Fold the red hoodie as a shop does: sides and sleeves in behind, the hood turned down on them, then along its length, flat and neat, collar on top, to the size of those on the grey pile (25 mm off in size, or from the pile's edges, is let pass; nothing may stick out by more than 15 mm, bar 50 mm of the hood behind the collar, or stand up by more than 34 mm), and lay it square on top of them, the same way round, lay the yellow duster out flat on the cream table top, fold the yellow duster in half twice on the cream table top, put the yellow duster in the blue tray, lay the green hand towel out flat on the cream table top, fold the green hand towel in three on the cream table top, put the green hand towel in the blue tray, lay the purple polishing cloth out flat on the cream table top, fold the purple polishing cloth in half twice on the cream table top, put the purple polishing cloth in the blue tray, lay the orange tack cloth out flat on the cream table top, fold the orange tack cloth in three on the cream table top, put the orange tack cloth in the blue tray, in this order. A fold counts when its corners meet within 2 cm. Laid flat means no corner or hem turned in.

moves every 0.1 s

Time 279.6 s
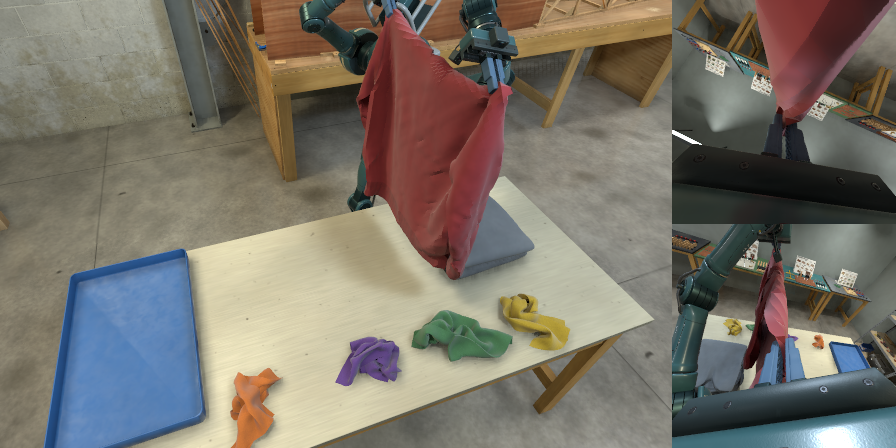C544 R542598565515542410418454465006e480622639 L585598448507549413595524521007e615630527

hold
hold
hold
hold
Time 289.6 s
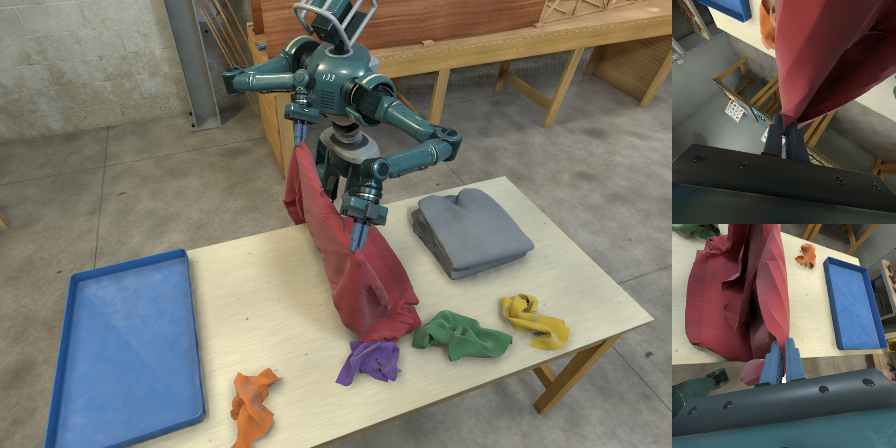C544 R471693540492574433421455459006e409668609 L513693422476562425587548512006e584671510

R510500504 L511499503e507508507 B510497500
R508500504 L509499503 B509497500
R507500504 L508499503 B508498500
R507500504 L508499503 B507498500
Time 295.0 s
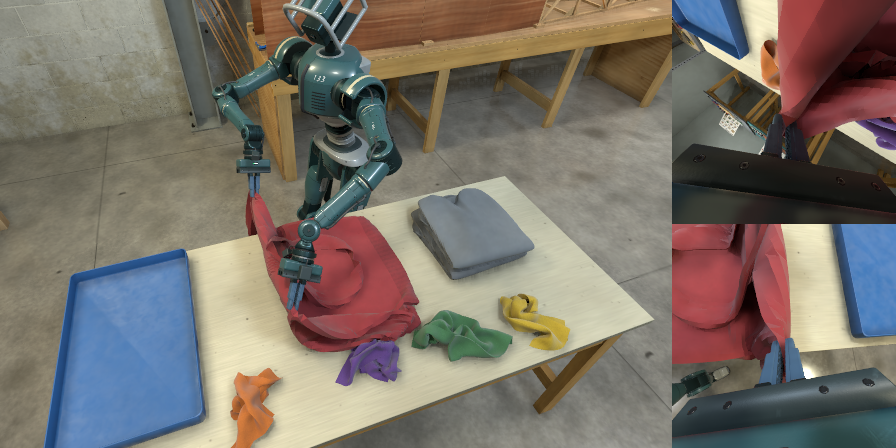C544 R429736525500582442414471459006e393691622 L471736407479565427588545514006e536669491

R504499502 L504500501 B505499500
R505499502 L506500502 B506498500
R507500503 L507500502 B507498500
R508500504 L508499502 B508498500
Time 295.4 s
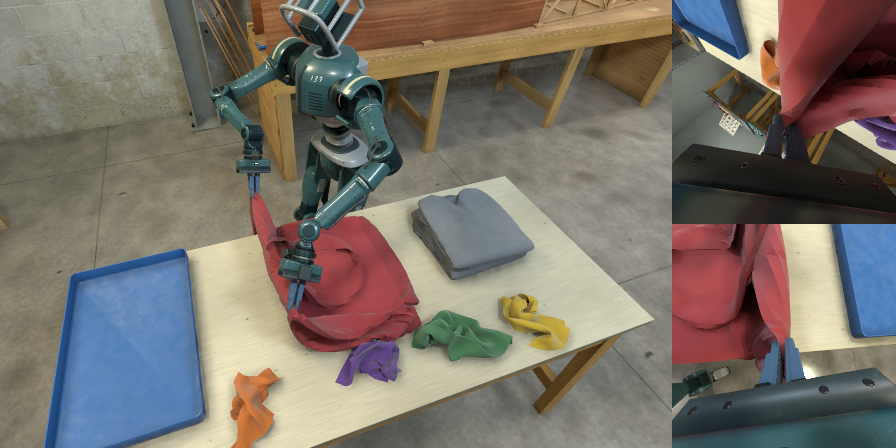C544 R429736525500582442414471459006e391691621 L471736407479565427588545514006e536669490

R509500504 L509499503 B509497500
R510500504 L511500503 B510497500
R510499505 L510499503 B510497500
R511500505 L511499503 B511497500
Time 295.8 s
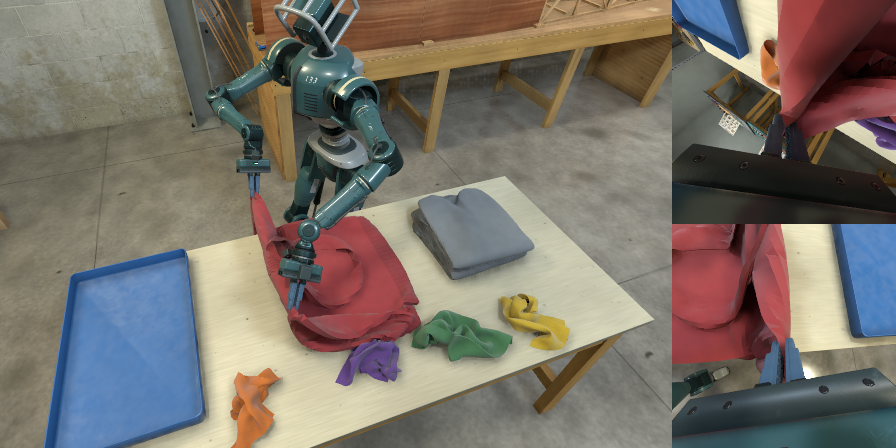C544 R429735525500582442414471459006e387692619 L471736407479565427588545514006e537669489

R512500505 L512500504 B512496500
R513500505 L513500504 B513496500
R514500505 L514500504 B514496500
R515500505 L515500505 B514496500
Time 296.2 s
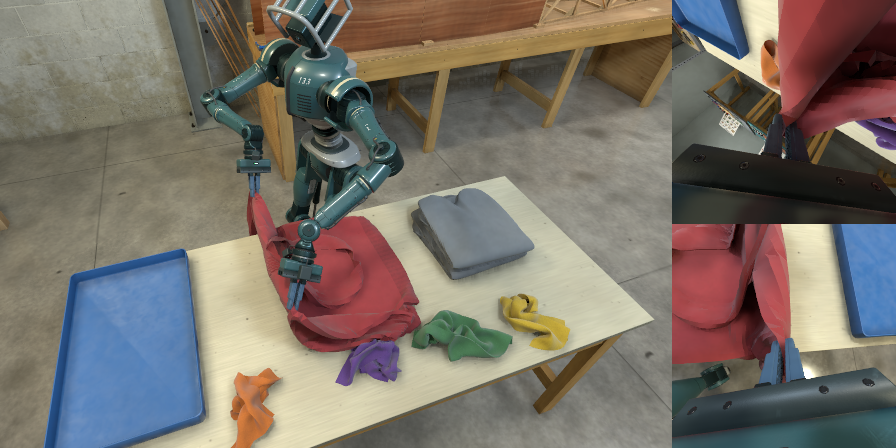C544 R430736525500582442414471459006e383693616 L472736407479565427588545514006e538669489

R514499505 L515500504 B514496500
R514499506 L515500505 B515496500
R515499506 L516500505 B516495500
R516500506 L516500505 B516495500
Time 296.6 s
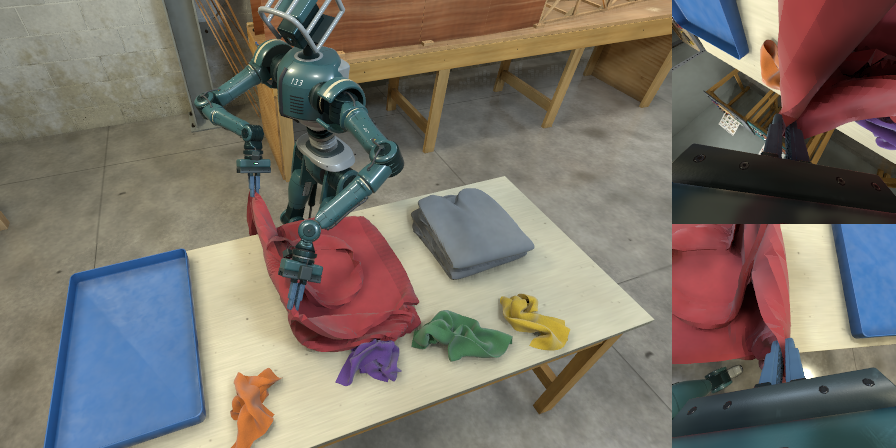C544 R430736525500582442414471459006e378694611 L472736407479565427588545514006e538670489

R516500506 L516500505 B516495500
R516500506 L517500505 B516496500
R516500506 L516500505 B515496500
R516500506 L516500505 B516495500
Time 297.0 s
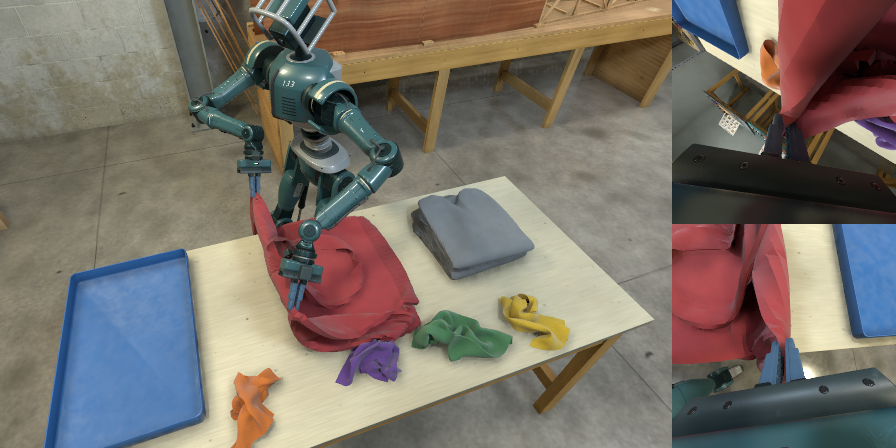C544 R430736525500582442414471459006e374695606 L472736407479565427588545514006e538670490

R515499506 L516499505 B516495500
R515499506 L515499505 B515496500
R515500506e505499492 L516500505 B515496500
R515499506 L516501505 B515496500
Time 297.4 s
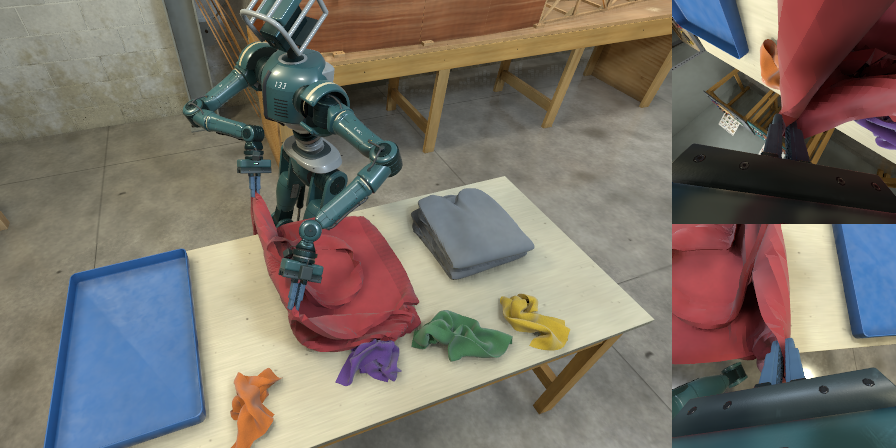C544 R430736525500582442414471459006e369696601 L472736407479565427588545514006e537671491

R514499505 L514500504 B514495500
R513500505 L513500504 B513496500
R513500506 L513500505 B513496500
R512499505 L513500504 B513496500
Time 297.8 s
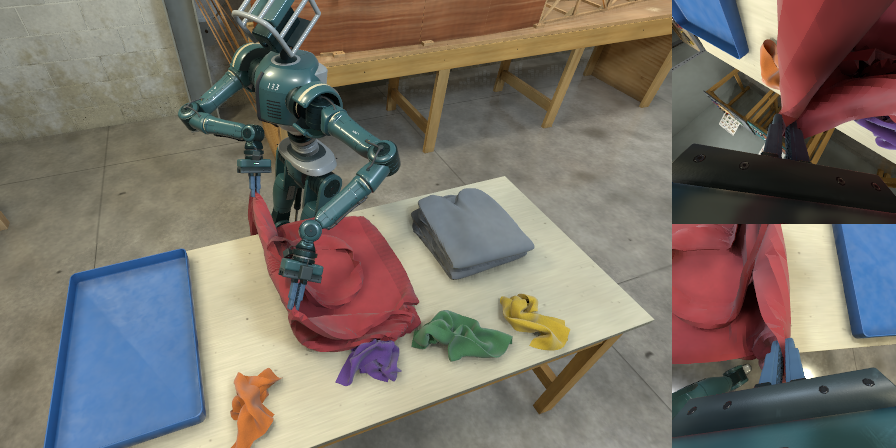C544 R430736525500582442414471459006e366697596 L472736407479565427588545514006e536672492

R511500504 L512500503 B512497500
R510500504 L510499504e509504508 B510497500
R510500504 L511500503 B510497500
R509499504 L509500503 B509497500
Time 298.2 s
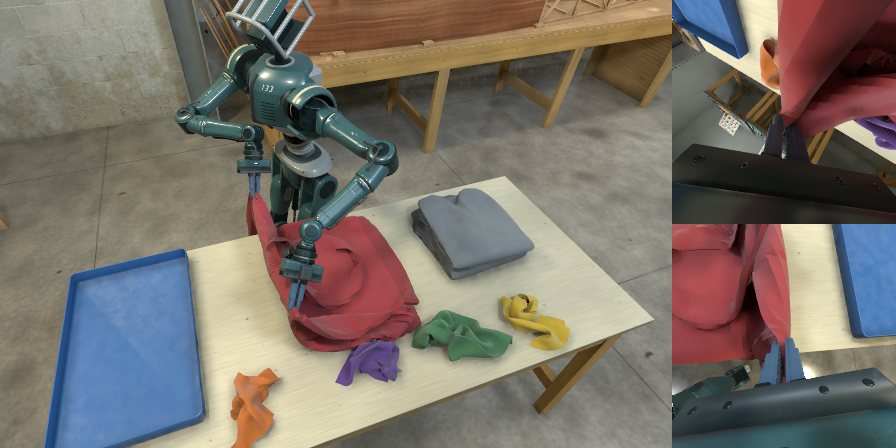C544 R430736525500582442414471459006e364698592 L472736407479565427588545514006e536673494

R508499504 L507499502 B508498500
R507500503 L507500502 B507498500
R506500502 L507500502 B506498500
R504500502 L504499501 B504499500
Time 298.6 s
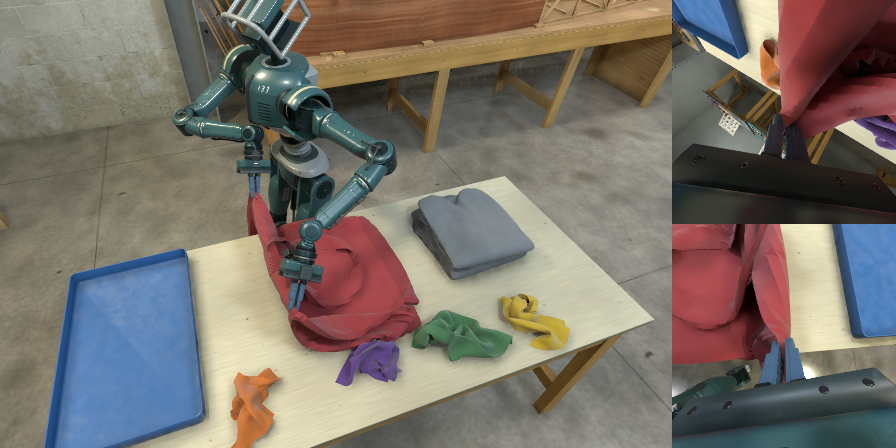C544 R430736525500582442414471459006e362698589 L472736407479565427588545514006e535673495

R503499502 L503499500 B503499500
R503499502 L503500500 B502499500
L502500500
hold
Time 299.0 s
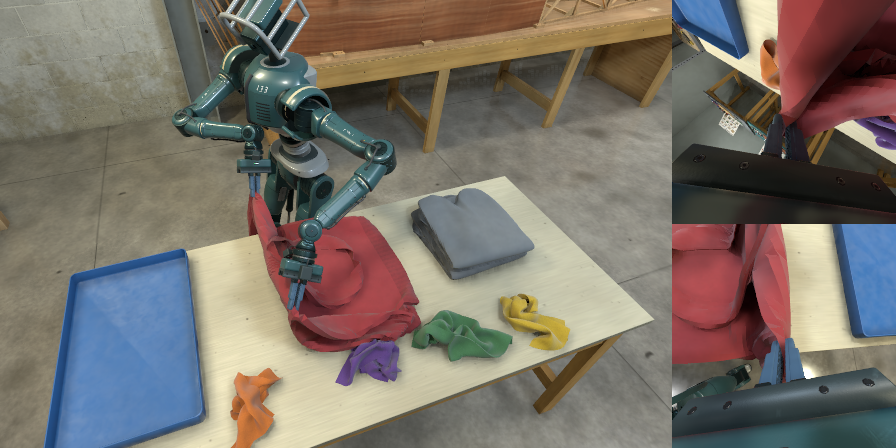C544 R430736525500582442414471459006e362699588 L472736407479565427588545514006e534673495

hold
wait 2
R500500500 L500500500
hold
hold
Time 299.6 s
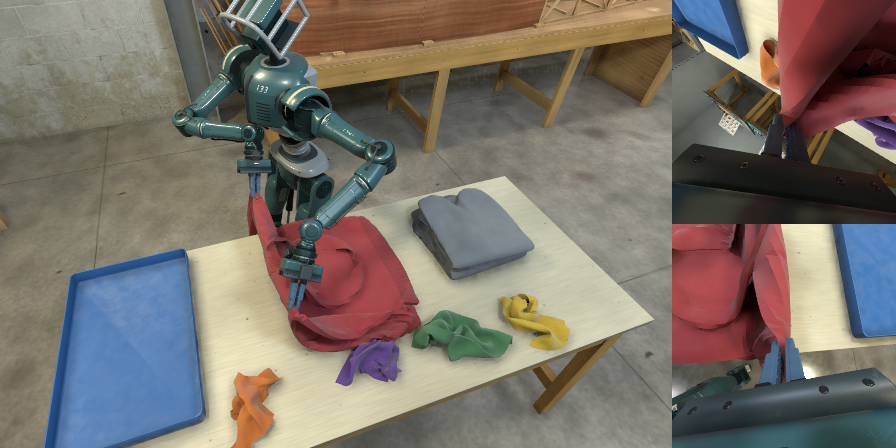C544 R430736525500582442414471459006e362699588 L472736407479565427588545514006e534673495

hold
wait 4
R488510497 L489509496502500498500
R477521494501501499500 L478520492503499497500
R472525492502502498500 L472524490503499496500
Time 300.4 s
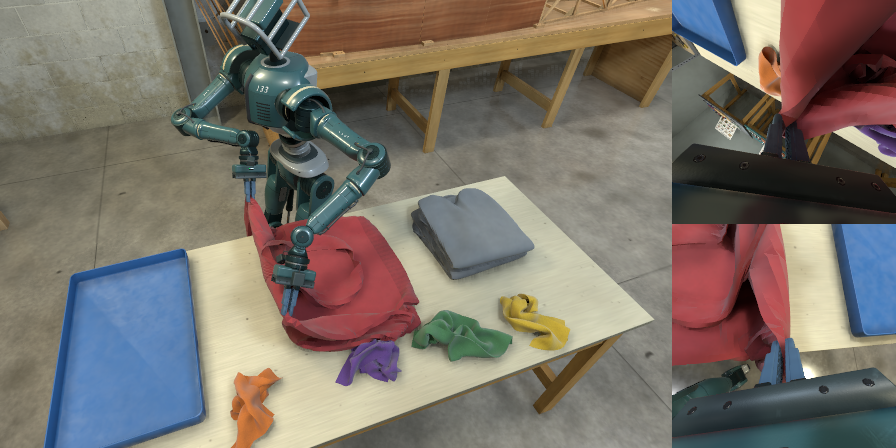C544 R424742523501582443413473459006e360700591 L466742405481568429589542516006e529672490

R473525492502502499500 L473524491503499496500
R475524493501502499490 L476524492504498497500
R474524493501502499500 L477524492504498497500
R473525492501502499500 L476523492503499496500
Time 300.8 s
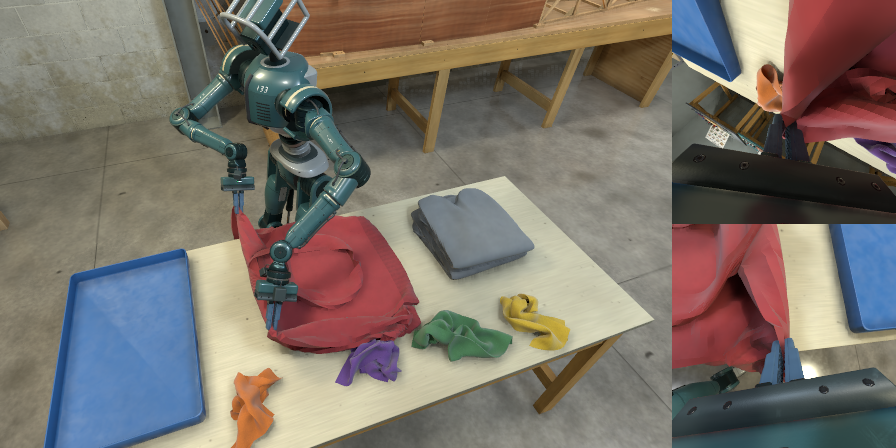C544 R412752519500583444411475461005e356703598 L455752401486573432591536520006e513673480

R473526492502502499500 L475523491503499496500
R474526493502502499500 L475524491504499496500
R474526493501502499500 L474525492504499496500
R473525493501502499500 L475524492503499496500e454511493
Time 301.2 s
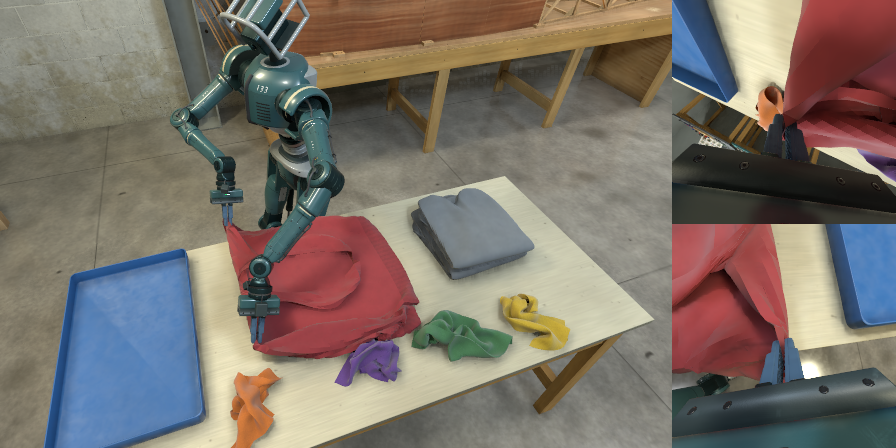C544 R401764515500584446410477463005e354706602 L443764397492577437593529524006e494677474

R473524493501502499500 L475524492503499496500
R473524492 L474523491503499498500
R473524492 L475522490
R473522493 L476519490501500500500
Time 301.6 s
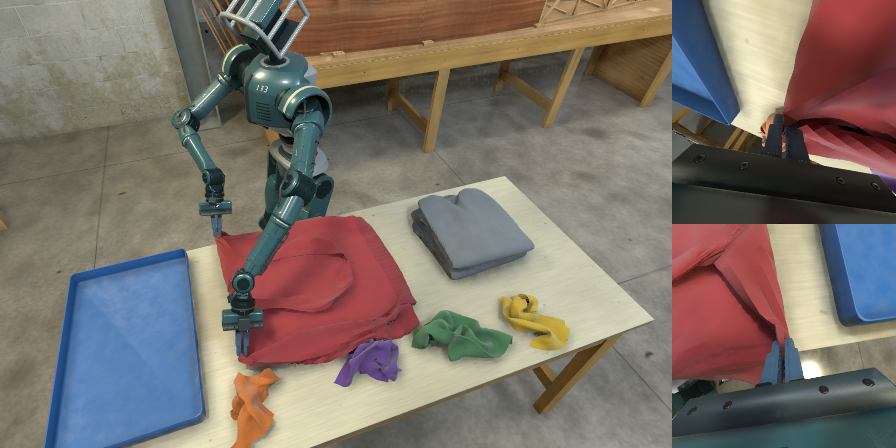C544 R390774511501584447409478464005e355708604 L432774393495580440593525526006e475685474

R474520493 L477519491502500500500
R482514495 L484513494
L495505497
R498501501
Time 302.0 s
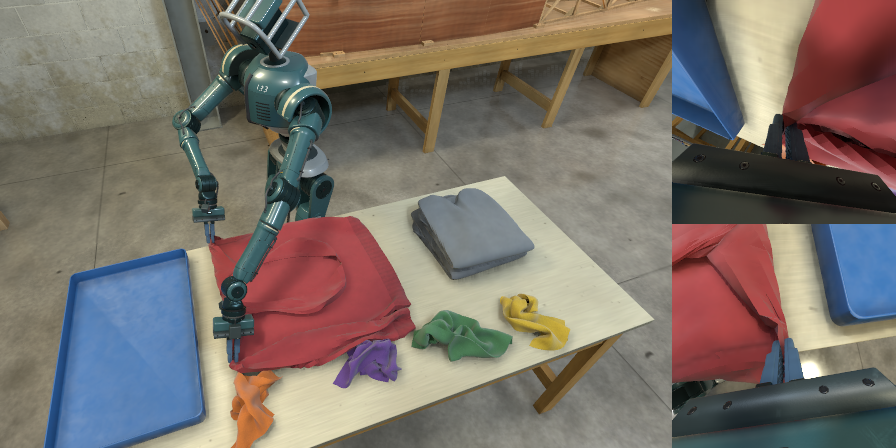C544 R385778509501584446409478464004e355709604 L427779391494581442593525526006e462695479

hold
hold
hold
R499500500
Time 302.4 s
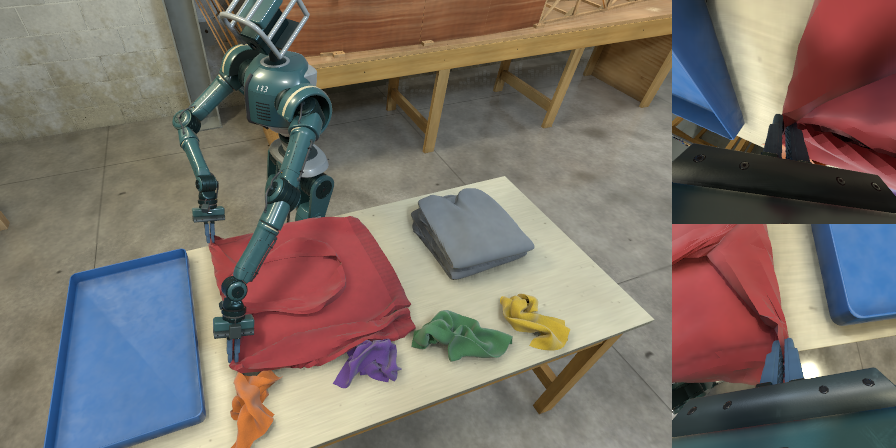C544 R384778509500584447409478464004e355709604 L426779391494581442593525526007e462696479

hold
hold
hold
hold
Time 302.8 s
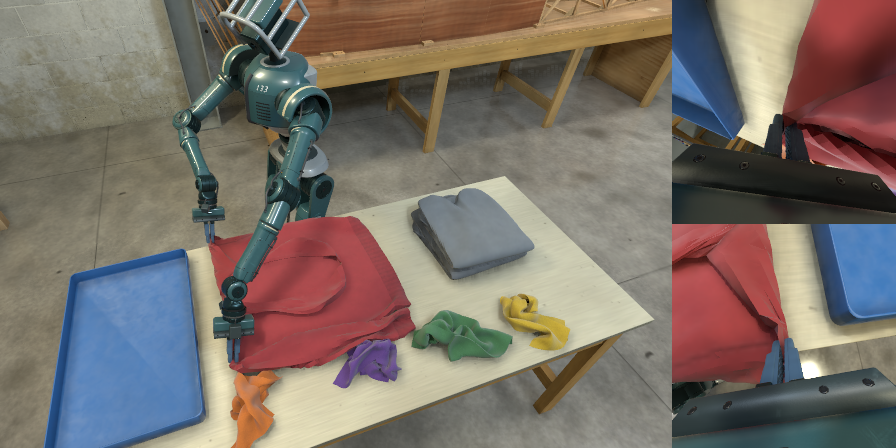C544 R384778509500585447409478464004e355709604 L426779391494581442593525526007e462696479

hold
hold
hold
hold
hold
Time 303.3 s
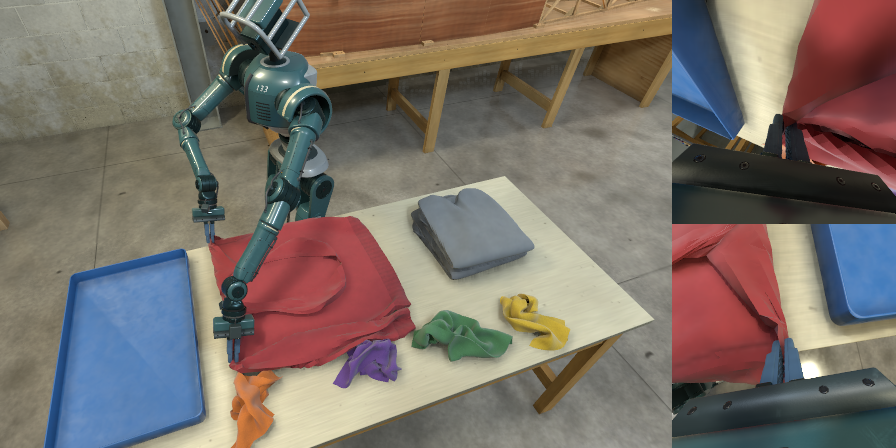C544 R384778509500585447409478464004e355709604 L426779391494581442593525526007e462696479

hold
hold
hold
hold
hold
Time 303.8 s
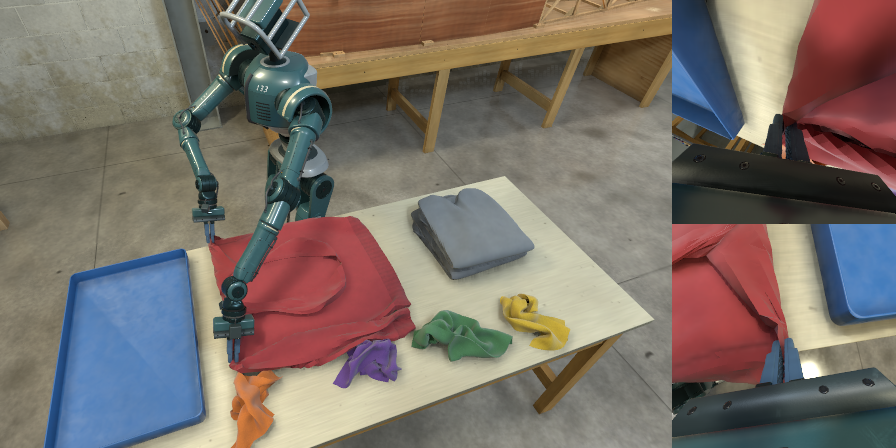C544 R384778509500584447409478464004e355709604 L426779391494581442593525526007e462696479

L500504497
L501509497500500500540
L501507499500500500540
L501502499499500499540
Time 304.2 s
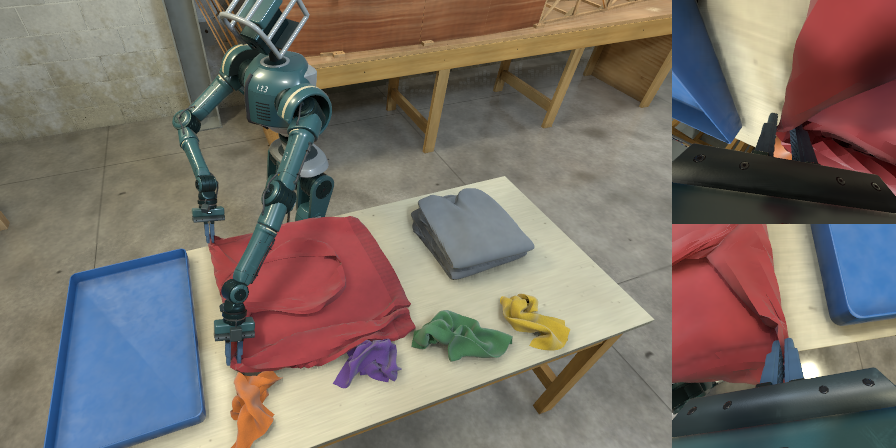C544 R384778509500585447409478464004e355709604 L427781391494581442593525526024e459700482

hold
hold
hold
hold
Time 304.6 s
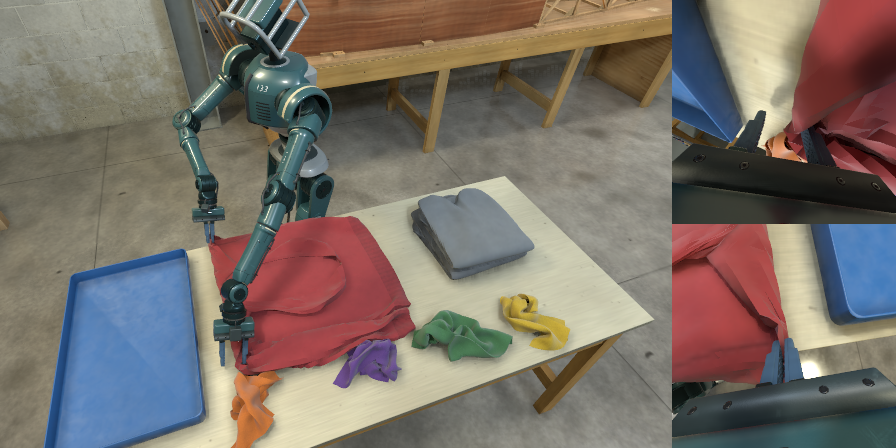C544 R384778509500585447409478464004e355709604 L427781391495581441593525526050e458700482

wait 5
L500500501501500500505
L502492505502500500500
L505483509503499499500
L507478512504499498500
